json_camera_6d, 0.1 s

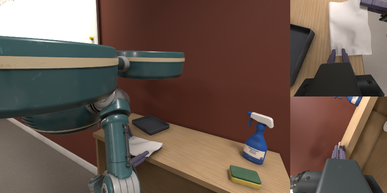R 5 261 672, 75 -25 61, 25 96 9, 2. L -89 222 844, 46 89 -5, -51 22 -83, 20. Camera 459, 3 -96 -27
{"right": {"position": [0.005, 0.261, 0.672], "rotation": [0.610, -0.081, -0.788, 0.248, 0.964, 0.092], "gripper": 0.002}, "left": {"position": [-0.089, 0.222, 0.844], "rotation": [0.727, -0.408, -0.553, -0.510, 0.219, -0.832], "gripper": 0.020}}

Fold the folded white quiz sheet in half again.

{"right": {"position": [-0.001, 0.241, 0.671], "rotation": [0.523, -0.307, -0.795, 0.451, 0.891, -0.047], "gripper": 0.000}, "left": {"position": [-0.089, 0.226, 0.845], "rotation": [0.730, -0.403, -0.552, -0.508, 0.219, -0.833], "gripper": 0.020}}
